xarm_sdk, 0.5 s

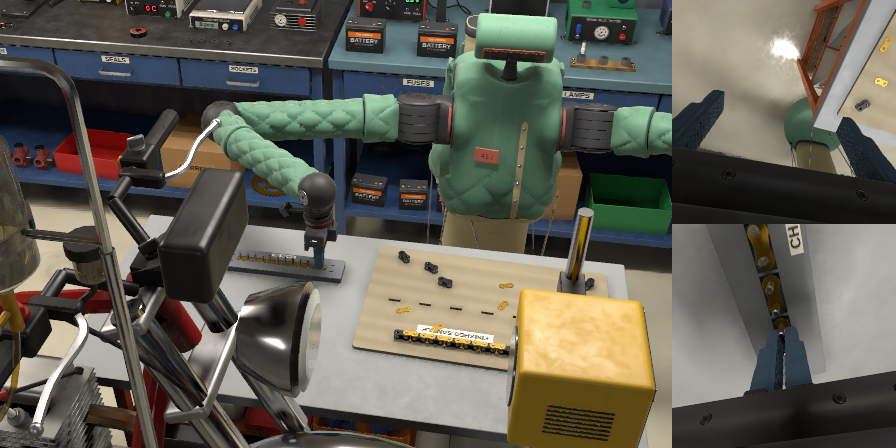R 590 -451 37, 0 0 -100, -100 6 0, 5. L 647 425 279, 0 0 -100, 0 -100 0, 110. Base. Camera 2142 -201 1342, -79 -11 -60, -12 99 -1
right.set_servo_cartesian([590.1, -450.9, 36.7, -180.0, -0.2, -93.6])
right.set_gripper_position(36)
left.set_servo_cartesian([646.8, 425.5, 279.1, 180.0, 0.1, 0.0])
left.set_gripper_position(850)
base.move(0.0, 0.0, 0.0)

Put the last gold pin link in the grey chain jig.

right.set_servo_cartesian([589.5, -451.4, 33.8, -180.0, -0.2, -93.6])
right.set_gripper_position(0)
left.set_servo_cartesian([646.8, 425.5, 279.1, 179.9, 0.1, 0.0])
base.move(0.0, 0.1, 0.0)
